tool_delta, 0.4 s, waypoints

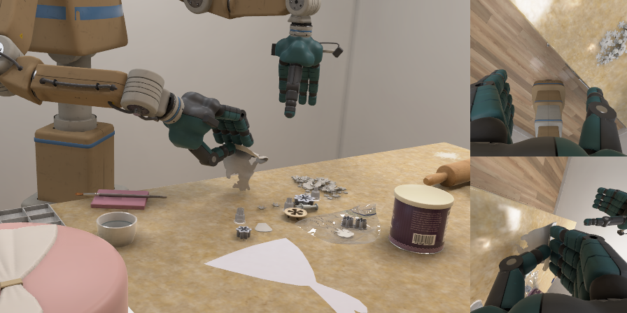R 5 345 1206, 64 51 57, 27 -85 46, 0, tips 0 -9 177, 43 13 182, 14 13 182, -14 13 182, -43 13 182. L 179 301 1502, 0 100 0, -21 0 -98, 156, tips 0 97 180, 43 -93 183, 14 -93 183, -14 -93 183, -43 -93 183. Camera 456, 2 30 95, 100 -6 0

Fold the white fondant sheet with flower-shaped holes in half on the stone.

R489502510480482527500t500502499i500499500m500498499r500498499l500498499 L500500500
